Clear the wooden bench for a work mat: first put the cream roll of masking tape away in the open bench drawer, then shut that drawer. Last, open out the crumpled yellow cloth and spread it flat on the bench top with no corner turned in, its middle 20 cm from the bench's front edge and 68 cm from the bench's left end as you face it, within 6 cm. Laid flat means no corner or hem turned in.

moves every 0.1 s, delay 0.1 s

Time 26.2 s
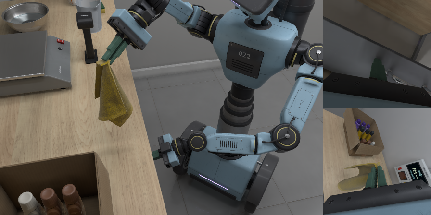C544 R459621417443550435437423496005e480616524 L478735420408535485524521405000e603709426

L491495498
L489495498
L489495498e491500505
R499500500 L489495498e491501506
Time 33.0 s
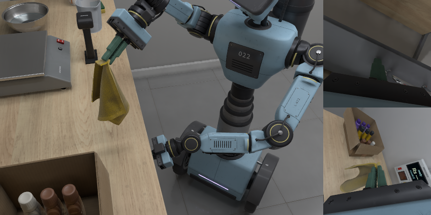C544 R459621417443550435437423496005e480616524 L474735420408535485523521405005e600708427

L541494511e542524494
L548492514500500501500e548527498
L550488514e549524501
L547481513500500502500e544520505
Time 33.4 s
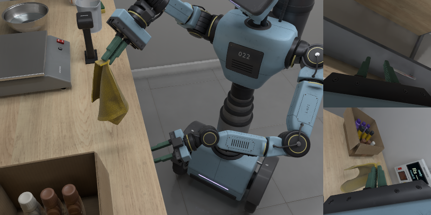C544 R459621417443550435437423496005e480616524 L494731425407535485524521405038e619719426

L535470510497501506500e533526516
L523461505493501511500e521529525
L511452501491501514500e508521522
L503444498490501516500e498510513
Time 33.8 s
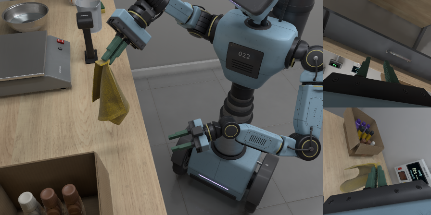C544 R459621417443550435437423496005e480616524 L505715428403520484519516403038e629729434

L498442497490501516500e492503505
L496444497490502516500e488498500
L493447495490502516500e486495497
L489451492490501516500e483492496
